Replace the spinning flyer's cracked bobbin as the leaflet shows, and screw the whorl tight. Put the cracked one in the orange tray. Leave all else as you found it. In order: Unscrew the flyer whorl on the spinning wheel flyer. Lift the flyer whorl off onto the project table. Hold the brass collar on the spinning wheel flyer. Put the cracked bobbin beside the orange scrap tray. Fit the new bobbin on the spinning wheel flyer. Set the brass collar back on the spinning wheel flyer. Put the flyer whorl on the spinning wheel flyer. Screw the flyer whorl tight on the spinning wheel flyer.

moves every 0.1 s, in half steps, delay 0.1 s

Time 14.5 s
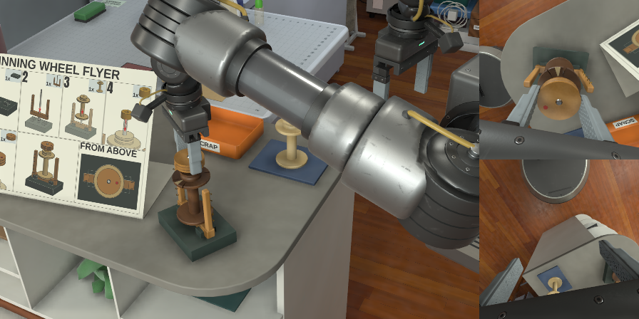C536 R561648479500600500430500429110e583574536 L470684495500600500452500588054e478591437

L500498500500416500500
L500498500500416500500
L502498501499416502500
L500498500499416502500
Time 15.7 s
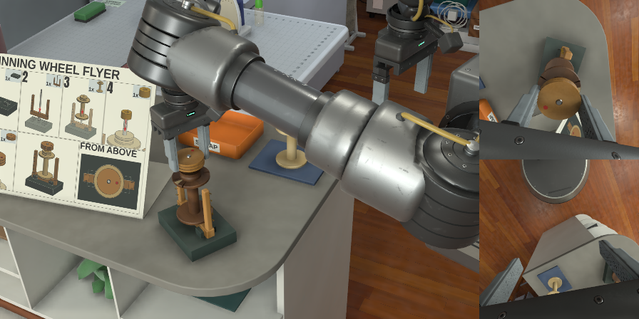C536 R561648479500600500430500429110e583574536 L470684495500600500421500438054e476596436

L498498499500416500500
L500498500500426500500
L501500498499438502500e502496501
L501498498500456500500
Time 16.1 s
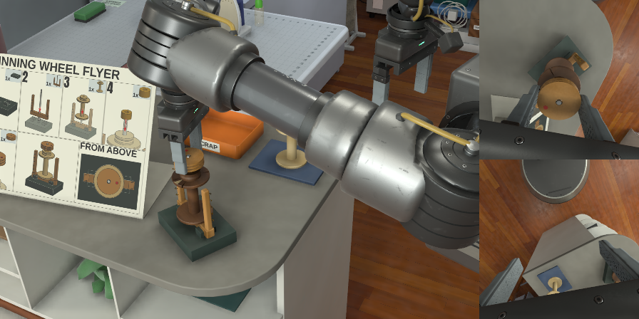C536 R561648479500600500430500429110e583574536 L470684495500600500467500406054e476597436

L500498500500470500500
L500498500500484500500
hold
L500498500499498502500
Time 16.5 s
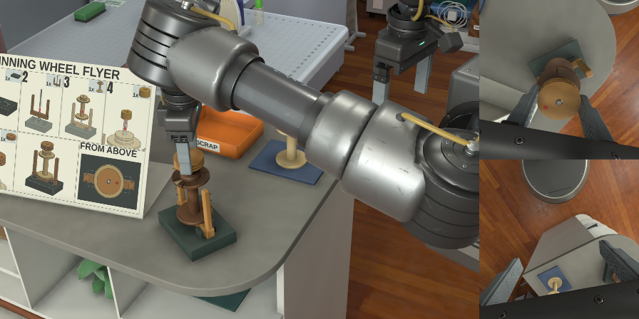C536 R561648479500600500430500429110e583574536 L470684495500600500490500401054e476596436

hold
hold
L501498498500490500500
L501498498500478500500
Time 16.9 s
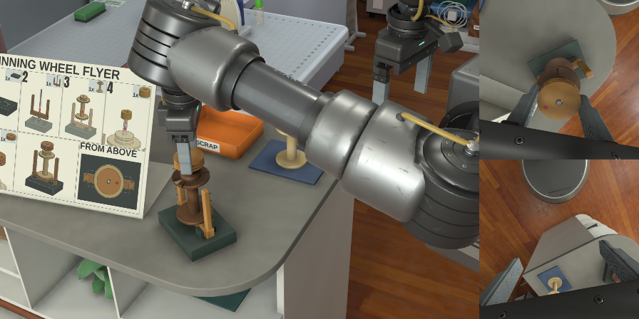C536 R561648479500600500430500429110e583574536 L470684495500600500490500400054e476596436

L501498498500462500500e500498500
L500498500500446500500e504496506
L500498500500430500500
L500498500499418502500e503498503
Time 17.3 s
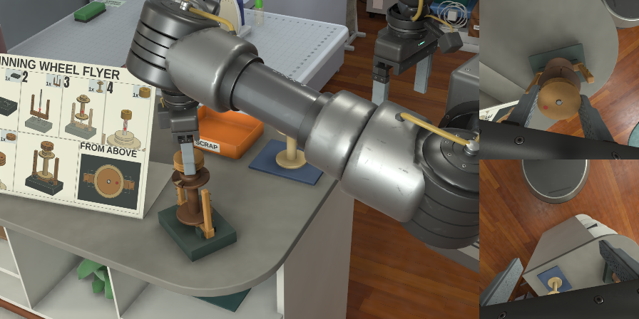C536 R561648479500600500430500429110e583574536 L470684495500600500521500402054e476597436

L500498500500410500500
L500498500500410500500e503496503
L501498498500408500500e502494501
L501498498500410500500e503494503
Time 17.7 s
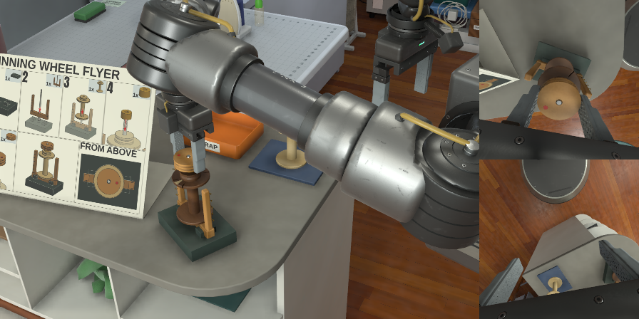C536 R561648479500600500430500429110e583574536 L470684495500600500567500426054e476597436

L501498498500410500500e500498500
L501498498500410500500
L501498498500408500500e501500503
L500498500500410500500e503498503
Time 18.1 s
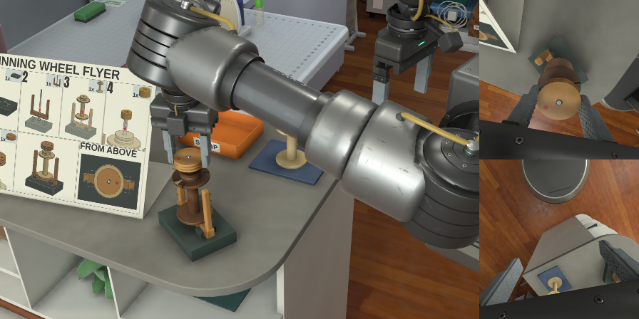C536 R561648479500600500430500429110e583574536 L470684495500600500598500480054e476596436

L500498500500410500500e503496503
L500498500500410500500
L500498500500408500500e496510498
L500498500500410500500e498506499
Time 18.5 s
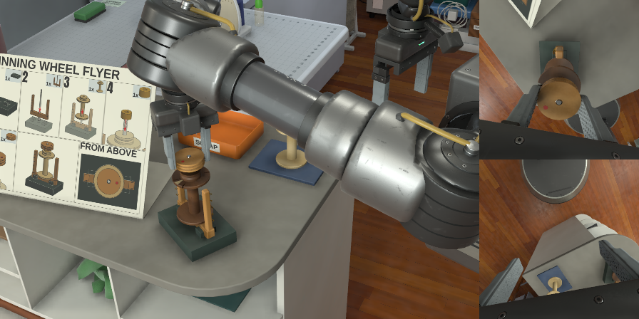C536 R561648479500600500430500429110e583574536 L470684495500600500588500548054e476597436

L500498500500420500500e502496501
L500498500500434500500
L500498500500452500500
L500498500500466500500
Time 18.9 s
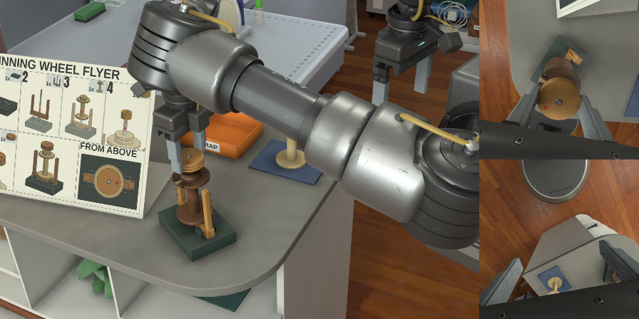C536 R561648479500600500430500429110e583574536 L470684495500600500556500583054e476597436

hold
L503498499500494500500
hold
hold
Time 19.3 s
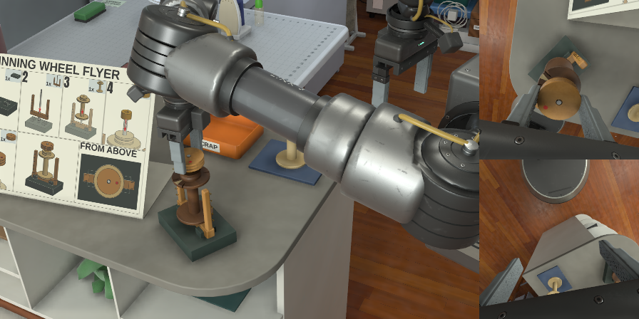C536 R561648479500600500430500429110e583574536 L470684495500600500543500591054e475598436

L500498500500500500500
L500498500500500500514
hold
hold
hold
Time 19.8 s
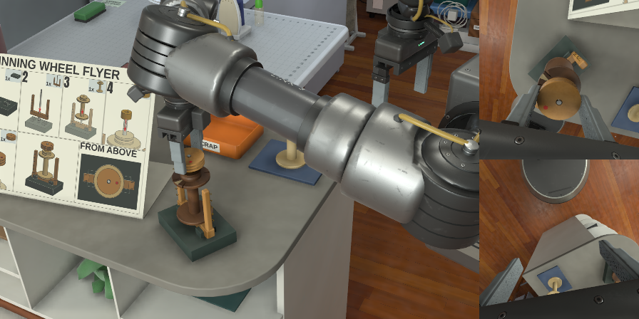C536 R561648479500600500430500429110e583574536 L470684495500600500542500591068e475598436

hold
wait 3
L500500500500512500500
L500500500500528500500
L500500500500550500500
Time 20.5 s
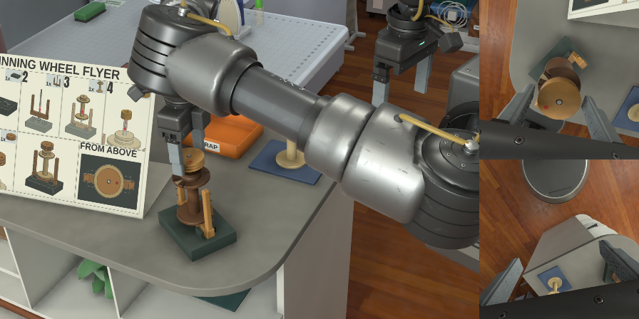C536 R561648479500600500430500429110e583574536 L470684495500600500547500588068e476598436

L501500498500568500500e504482500
L501500498500588500500
L501498498500604500500
L500500500500612500500e511474505
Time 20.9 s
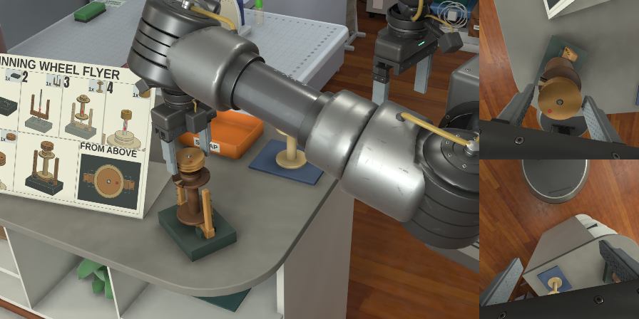C536 R561648479500600500430500429110e583574536 L470684495500600500579500561068e476595436

L500498500500614500500
L500498500500614500500
L502498501500614500500e505490502
L502500501500614500500e500500500
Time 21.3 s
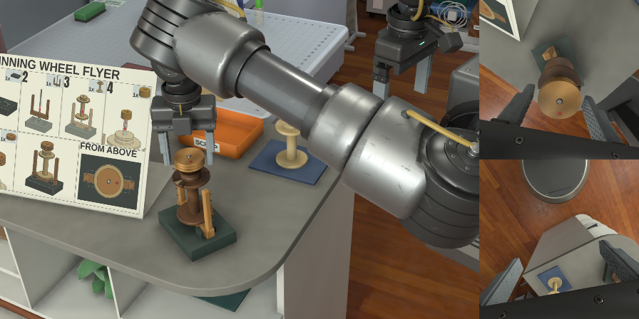C536 R561648479500600500430500429110e583574536 L470684495500600500598500478068e479590437

L500500500500614500500
L498500499500614500500e500500500
L500500500500614500500
L500500500500614500500e499500497
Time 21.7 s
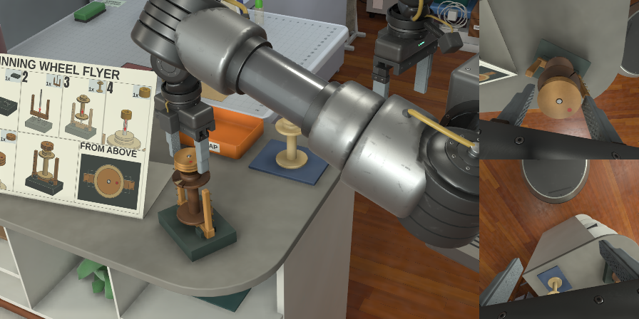C536 R561648479500600500430500429110e583574536 L470684495500600499561499421068e479590438

L500498500500614500500e500500500
L500500500500614500500
L500500500500616500500e500500500
L500500500500616500500e496506498
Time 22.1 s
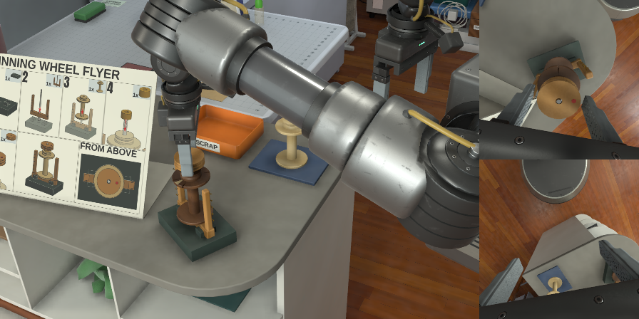C536 R561648479500600500430500429110e583574536 L470684495500600499488499401068e479590438

L500500500500614500500
L500500500500614500500e499500497
L502498501500614500500e499500497
L500500500500614500500
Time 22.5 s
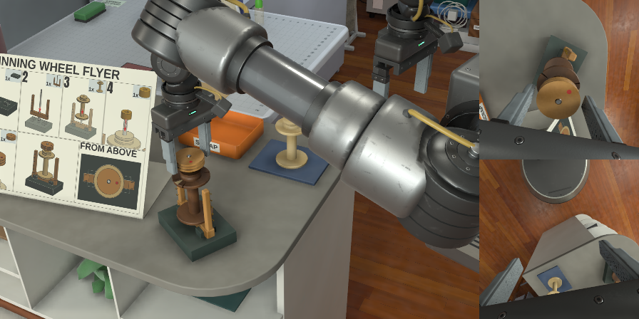C536 R561648479500600500430500429110e583574536 L470684495500600500415499448068e479590438

L500500500500616500500e500500500
L500500500500614500500e496506498
L500500500501614498500
L500500500500614500500e498502499
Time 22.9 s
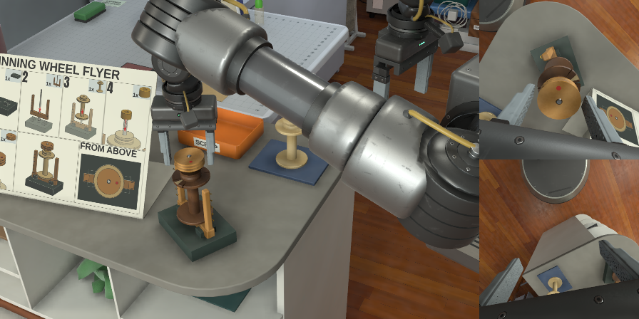C536 R561648479500600500430500429110e583574536 L470684495499600500401499514068e479590438

L500498500500614500500
L500498500500614500500e500502500
L500498500500612500500
L500500500500600500500
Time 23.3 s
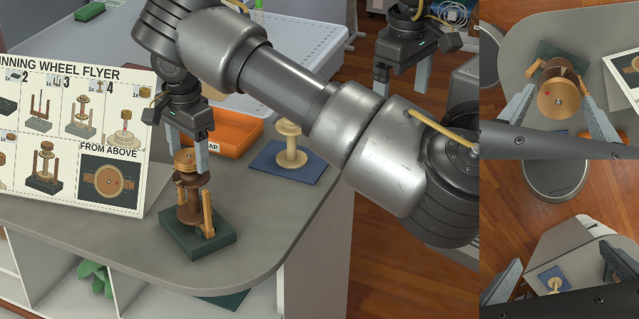C536 R561648479500600500430500429110e583574536 L470684495500600500440500580068e479589437

L500500500500586500500
L503500499500562500500
L500500500500542500500
L500498500500520500500
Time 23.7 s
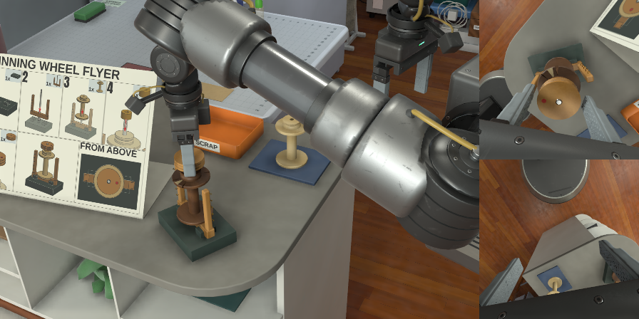C536 R561648479500600500430500429110e583574536 L470684495500600500496500600068e480587438

L500500500
hold
L500500500500500500500
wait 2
L501500498500500500460
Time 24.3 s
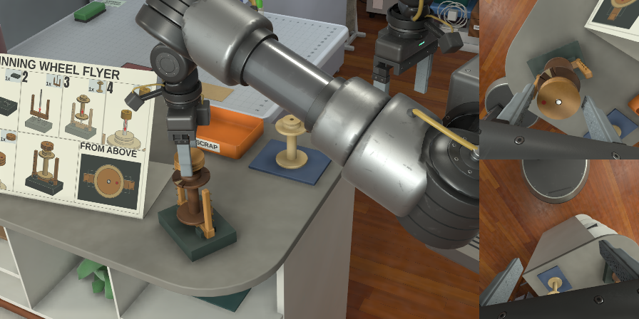C536 R561648479500600500430500429110e583574536 L470684495500600500506500600068e481586438

L501500498500500500460
L500500500500500500460
L500500500500500500460
L500500500500500500490
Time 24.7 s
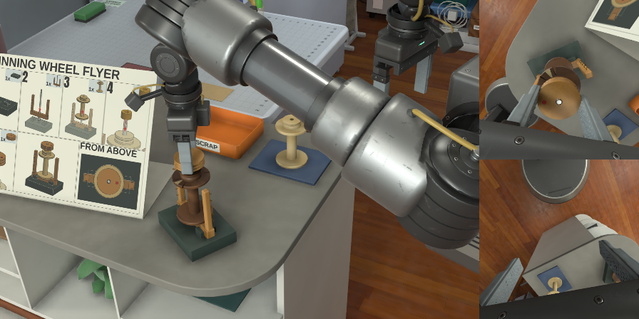C536 R561648479500600500430500429110e583574536 L470684495500600500506500600053e481586438

L500500500500500500490
L500500500500500500490
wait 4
L500500500500488500500
L500500500500474500500
L500500500500454500500
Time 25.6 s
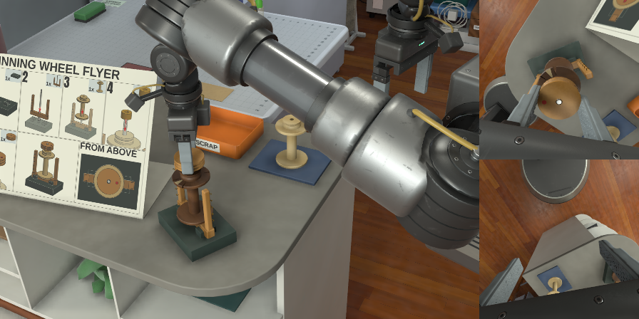C536 R561648479500600500430500429110e583574536 L470684495500600500501500600053e481586438

L500500500500436500500
L500500500500416500500
L500500500500402500500
L500500500500396500500
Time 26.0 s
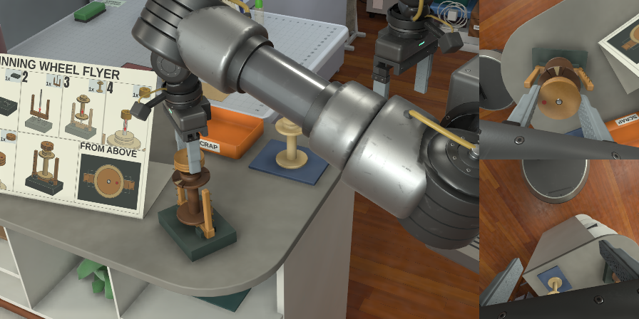C536 R561648479500600500430500429110e583574536 L470684495500600500454500589053e479589438

L500500500500394500500
L500500500500392500500
L500500500500392500500
L500500500500394500500e495512498
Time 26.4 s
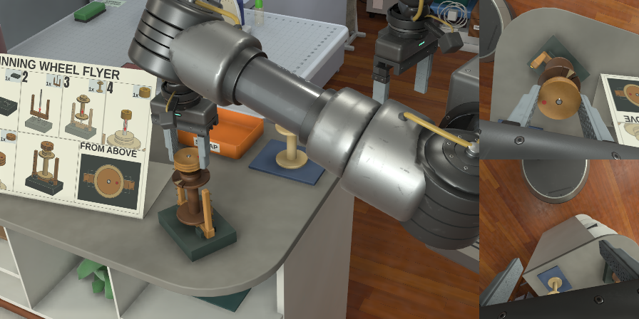C536 R561648479500600500430500429110e583574536 L470684495500600500404500527053e477595437

L500500500500392500500
L500500500500392500500e500500500
L500500500500392500500
L500500500500394500500e502494501
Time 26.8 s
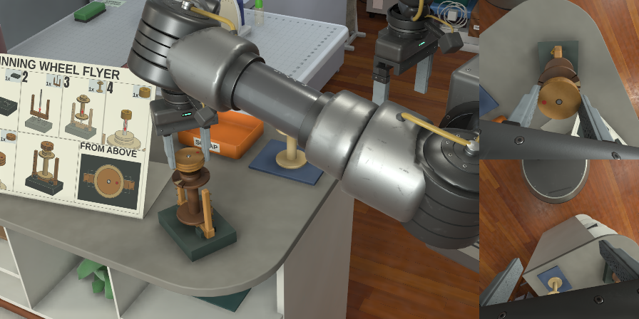C536 R561648479500600500430500429110e583574536 L470684494500600500407500463053e476596436

L500498500500392500500
L500498500500394500500e502494501
L500498500500394500500
L500498500499392502500e502496501
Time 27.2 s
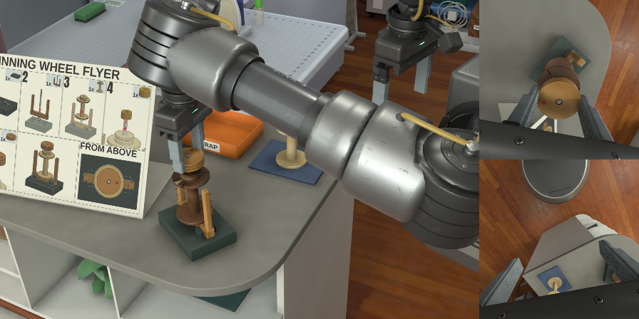C536 R561648479500600500430500429110e583574536 L470684495500600500456500410053e476596436

L500498500499392502500e501502503
L500498500500394500500e502494501
L500498500500394500500e501494498
L501498498500392500500e502494501
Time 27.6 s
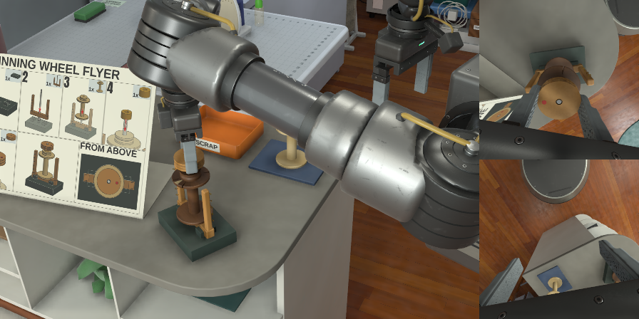C536 R561648479500600500430500429110e583574536 L470684495500600500529500404053e476596436

L501498498499392502500
L501498498500392500500e500498500
L500498500500392500500
L500498500500394500500e503496503
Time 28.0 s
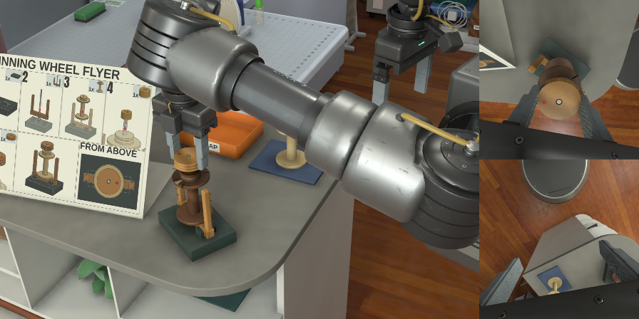C536 R561648479500600500430500429110e583574536 L470684495500600500590500457053e476596436

L501500498500394500500e502494501
L501498498500392500500
L501498498500392500500e500498500
L500498500500392500500
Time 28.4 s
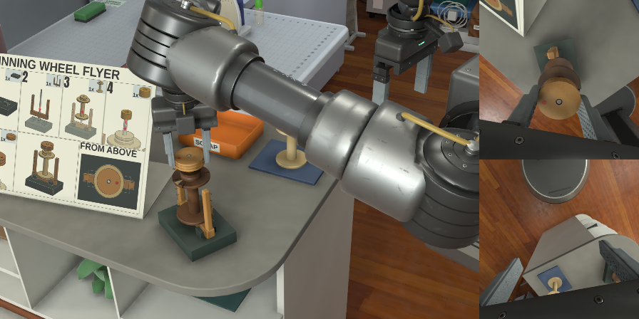C536 R561648479500600500430500429110e583574536 L470684495500600500598500520053e476596436

L500498500500396500500e499506502
L501498498500406500500
L501498498500420500500
L500498500500440500500
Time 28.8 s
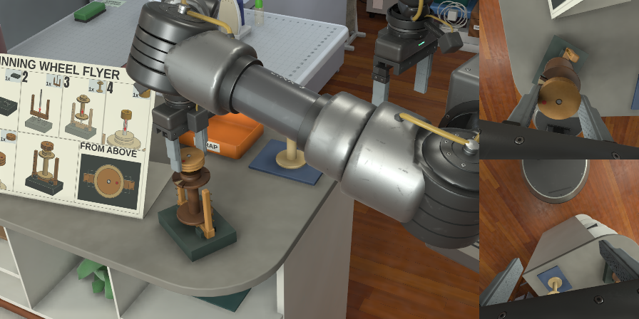C536 R561648479500600500430500429110e583574536 L470684495500600500563500577053e475597436

L500498500500462500500e503496503
L500498500500480500500
hold
hold
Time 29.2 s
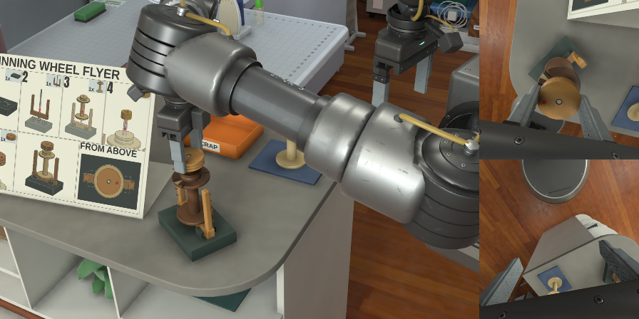C536 R561648479500600500430500429110e583574536 L470684495500600500542500591053e475598436

hold
L500498500500500500515
hold
hold
hold
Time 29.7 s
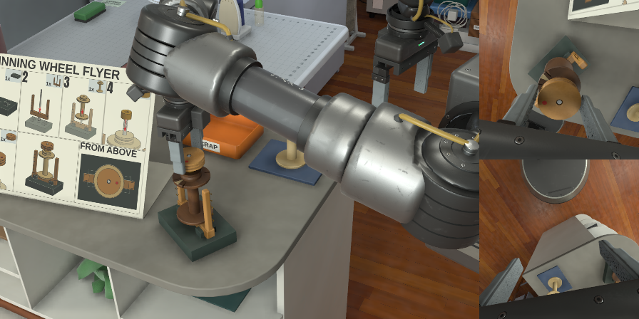C536 R561648479500600500430500429110e583574536 L470684495500600500542499591067e475598436

hold
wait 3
L501500498500514500500
L500500500500528500500
L500500500500548500500
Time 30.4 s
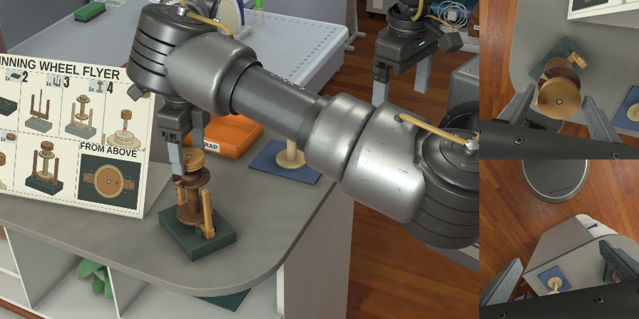C536 R561648479500600500430500429110e583574536 L470684495500600500545500589068e475598436

L502500501500568500500
L502500501500590500500e509478504
L500498500500604500500
L500498500500612500500
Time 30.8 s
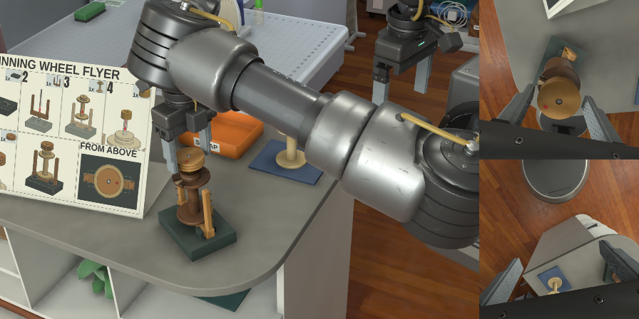C536 R561648479500600500430500429110e583574536 L470684495501600500584500554068e477594437

L500498500500614500500
L500500500500614500500
L500500500502614501500
L500500500502614501500e502492501
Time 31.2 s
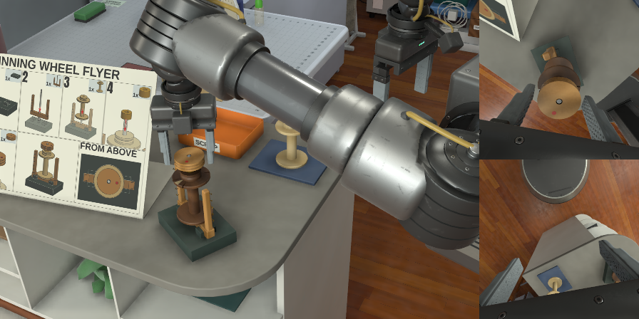C536 R561648479500600500430500429110e583574536 L470684495501600500599499488068e478591437

L501500498500614500500
L500500500500614500500e499504502
L500500500500616500500
L500500500500614500500e500502500
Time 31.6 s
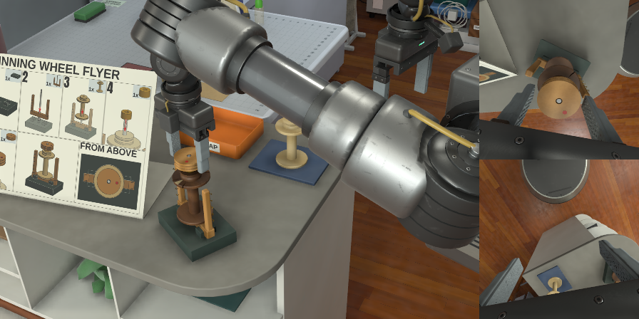C536 R561648479500600500430500429110e583574536 L471684495500600500561500421068e479590437

L500498500500614500500e500500500
L500500500500614500500e498504499
L500500500502614501500e498500499
L500500500502614501500e498502499
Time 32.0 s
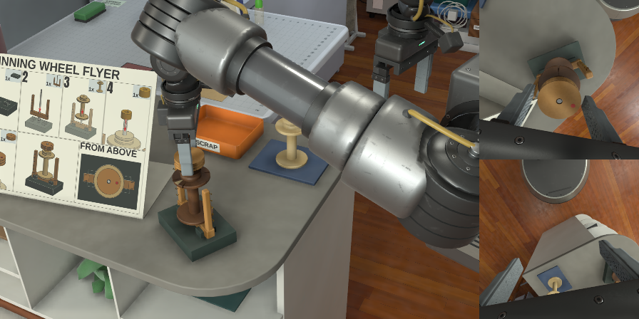C536 R561648479500600500430500429110e583574536 L470684495500600500477500403068e479590437

L500498500500614500500
L500500500500614500500e502498501
L500500500500614500500e500500500
L500500500500614500500e498504499
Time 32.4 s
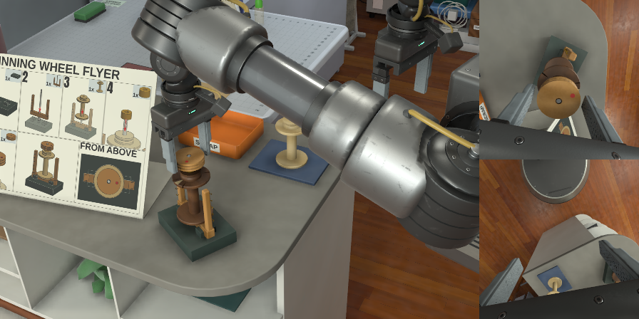C536 R561648479500600500430500429110e583574536 L470684495500600500420500440068e479589438

L500498500500614500500e499500497
L500500500500614500500e499500497
L500500500500614500500e499500497
L500500500500614500500e498504499
